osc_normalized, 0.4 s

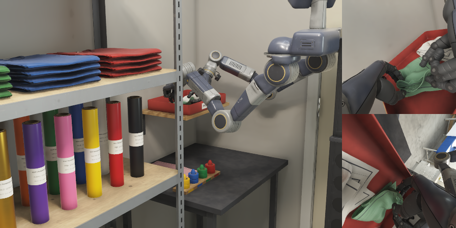R 628 -7 1101, 63 54 -56, -78 37 -51, 22, tips 15 28 124, 24 65 125, 6 66 125, -10 40 66, -22 39 60. L 664 71 1093, 17 -24 -96, -91 33 -24, 22, tips 15 -28 124, 24 -65 126, 6 -66 125, -10 -40 66, -21 -39 59. Base. Camera -527 1658 1490, 59 -77 -22, -79 -61 -2

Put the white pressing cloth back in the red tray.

[-0.042, -0.090, 0.188, 0.000, 0.000, 0.000, 0.54, 0.000, 0.000, 0.000, 0.000, 0.000, 0.000, 0.000, 0.000, 0.000, 0.000, 0.000, 0.000, 0.000, 0.000, 0.000, -0.037, 0.059, 0.219, 0.000, 0.000, 0.000, 0.53, 0.000, 0.000, 0.000, 0.000, 0.000, 0.000, 0.000, 0.000, 0.000, 0.000, 0.000, 0.000, 0.000, 0.000, 0.000, 0.000, 0.000, 0.000]
